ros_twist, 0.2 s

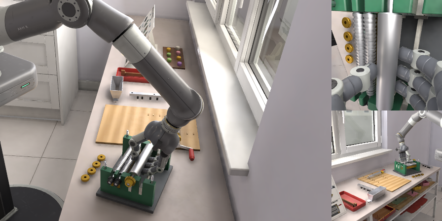R 588 158 112, -42 -7 -91, 89 14 -42, 26, tips 0 -25 176, 30 24 178, 0 24 178, -30 23 178. Base. Camera 961 -597 858, -32 78 -54, 89 44 10

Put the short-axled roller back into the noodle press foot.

twist: {linear: {x: 0.000, y: 0.000, z: -0.020}, angular: {x: 0.00, y: 0.00, z: 0.00}}
gripper: {position: 0.011}
thumb: {thumb_x: 0.000, thumb_y: 0.000, thumb_z: 0.000}
index: {index_x: 0.000, index_y: 0.000, index_z: 0.000}
middle: {middle_x: 0.000, middle_y: 0.000, middle_z: 0.000}
ring: {ring_x: 0.000, ring_y: 0.000, ring_z: 0.000}
cmd_vel: {linear: {x: 0.000, y: 0.000}, angular: {z: 0.00}}
